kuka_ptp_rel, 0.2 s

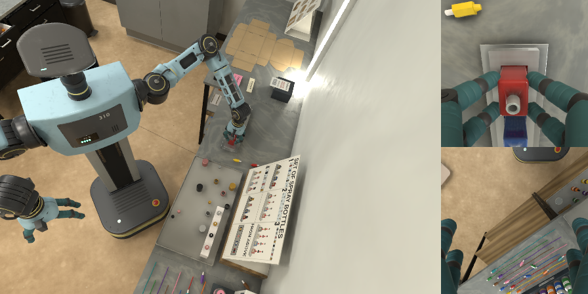R joints -19 131 45 121 132 -85 -38, 358 -201 399, 0 0 -100, 0 100 0, 112, tips 19 -66 131, 19 66 131, -19 66 131, -19 -66 131. L joints 71 116 -110 106 -92 52 -152, 204 568 66, 0 0 -100, -78 -62 0, 24, tips 19 19 131, 19 -21 131, -19 -21 131, -19 19 131. Torso joints 724. Base. Camera 711 15 1198, -37 35 -86, 51 85 13

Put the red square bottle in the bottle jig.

L: PTP_REL {A1 -0.02, A2 -0.11, A3 0.11, A4 -0.16, A5 0.22, A6 0.26, A7 -0.11}
L: GRIP(9.1)
L: SET_thumb({thumb_x 0.0, thumb_y 8.8, thumb_z 3.9})
L: SET_index({index_x 0.0, index_y -12.6, index_z 5.8})
L: SET_middle({middle_x 0.0, middle_y -11.8, middle_z 5.5})
L: SET_ring({ring_x 0.0, ring_y 12.1, ring_z 5.7})
